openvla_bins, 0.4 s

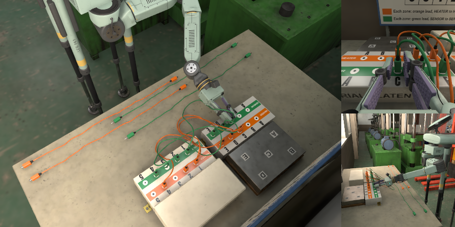R 235 10 1071, 59 78 -23, -80 51 -31, 21. Base. Camera 1009, 1 -52 -86

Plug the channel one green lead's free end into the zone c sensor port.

128 128 128 128 128 128 1 128 128 128
